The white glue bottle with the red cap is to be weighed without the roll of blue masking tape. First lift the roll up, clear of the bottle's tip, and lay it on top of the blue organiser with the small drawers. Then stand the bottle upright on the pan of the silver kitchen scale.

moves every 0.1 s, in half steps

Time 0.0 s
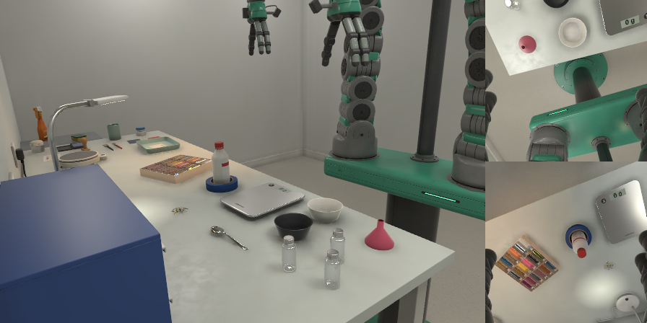C517 R512495548500600500527500404126t500425646i512574647m488574647e575429549 L557506455500600500473500596126t500575645i512426647m488426647e619435468

hold
L497504503
L492510510498502504500
L481522520499506508500
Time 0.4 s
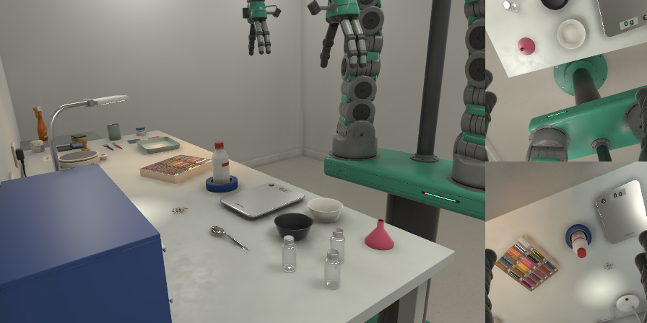C517 R512495548500600500527500404126t500425646i512574647m488574647e575429549 L556507456499600500473500596126t500575645i512426647m488426647e619435469

L472534532496510514500
L461550542495512517500
L452558554495514522500
L447566560496516524500
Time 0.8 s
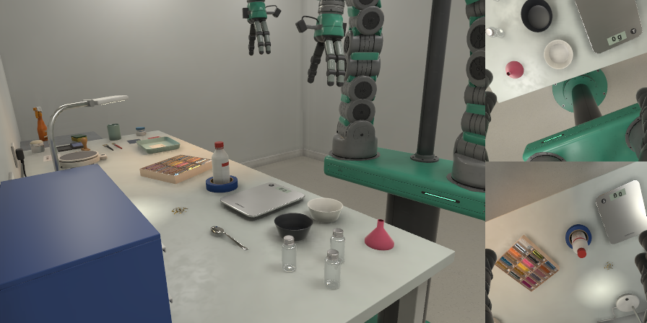C517 R512495548500600500527500404126t500425646i512574647m488574647e575429549 L547518466487599497483500599126t500575645i512426647m488426647e618438475

L444566561497516527500
L444568561497516527500
L442568561497516527500
L445570559497516527500
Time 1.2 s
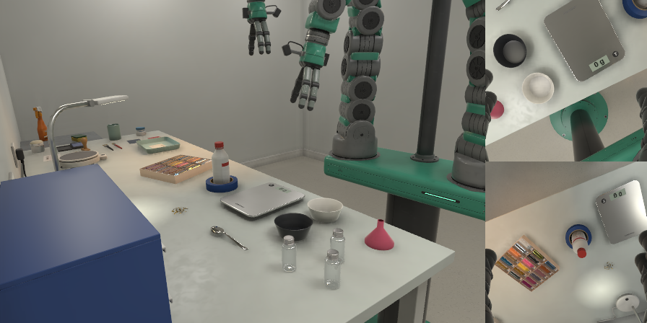C517 R512495548500600500527500404126t500425646i512574647m488574647e575429549 L535533478470595498494500600126t500575645i512426647m488426647e616444483

L445568559500516526500
L447572560500516526500
L445570559502514527500
L448572558503514525500
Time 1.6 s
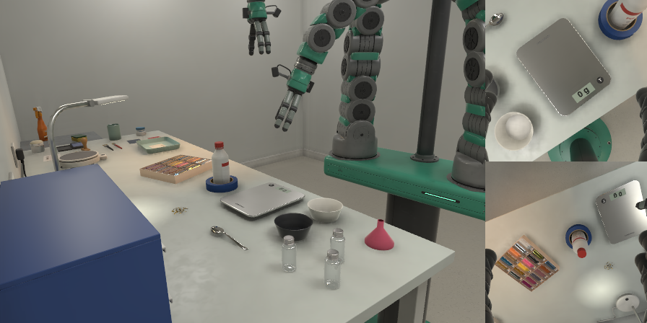C517 R512495548500600500527500404126t500425646i512574647m488574647e575429549 L523547490454589502505500600126t500575645i512426647m488426647e610452488

L446574558503514523500
L446576558502514522500
L446576558502514522500
L446574558503514523500
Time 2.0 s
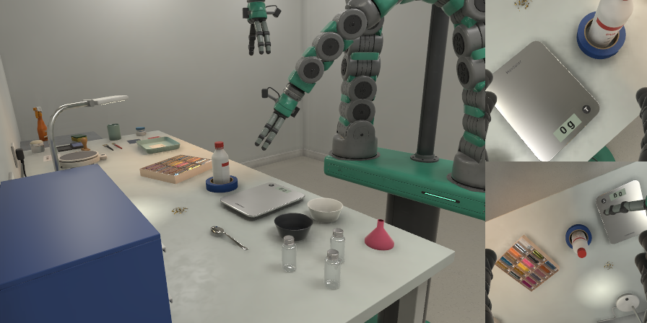C517 R512495548500600500527500404126t500425646i512574647m488574647e575429549 L513561501445583507513500599126t500575645i512426647m488426647e600462492

L446576558504512521500
L447574556504512521500
L447578554504512521500
L451574551505512519500
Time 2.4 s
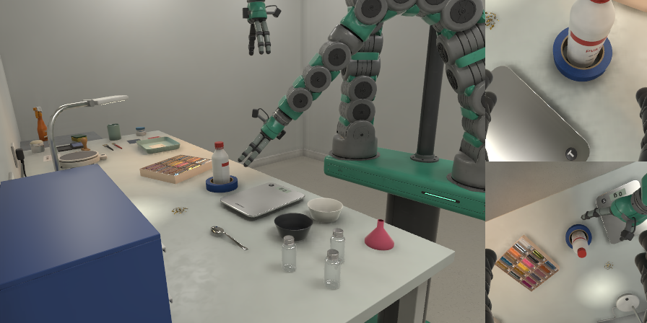C517 R512495548500600500527500404126t500425646i512574647m488574647e575429549 L502576513435575514522500598126t500575645i512426647m488426647e586475494

L458566543505510515500
L469550533504506512500e458552507
L480532522502504510500
L488518512
